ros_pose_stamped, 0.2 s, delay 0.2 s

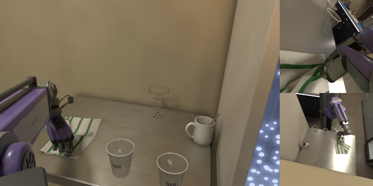R 444 -183 21, 9 2 -100, -97 -24 -9, 10, tips 15 27 122, 15 67 123, 6 36 87, -9 32 78, -18 32 70. Camera -254 -112 526, 81 -44 -38, -47 -88 2
pose: {position: {x: 0.4444, y: -0.1834, z: 0.0209}, orientation: {x: -0.787, y: 0.615, z: -0.029, w: 0.035}}
gripper: {position: 0.0101}
thumb: {thumb_x: 0.0150, thumb_y: 0.0268, thumb_z: 0.1219}
index: {index_x: 0.0151, index_y: 0.0675, index_z: 0.1227}
middle: {middle_x: 0.0063, middle_y: 0.0363, middle_z: 0.0870}
ring: {ring_x: -0.0090, ring_y: 0.0315, ring_z: 0.0783}
little: {little_x: -0.0182, little_y: 0.0324, little_z: 0.0702}

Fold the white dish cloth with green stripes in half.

pose: {position: {x: 0.4115, y: -0.2046, z: 0.0210}, orientation: {x: -0.779, y: 0.626, z: -0.010, w: 0.016}}
gripper: {position: 0.0099}
thumb: {thumb_x: 0.0149, thumb_y: 0.0275, thumb_z: 0.1220}
index: {index_x: 0.0151, index_y: 0.0677, index_z: 0.1227}
middle: {middle_x: 0.0064, middle_y: 0.0367, middle_z: 0.0864}
ring: {ring_x: -0.0092, ring_y: 0.0315, ring_z: 0.0780}
little: {little_x: -0.0183, little_y: 0.0325, little_z: 0.0698}
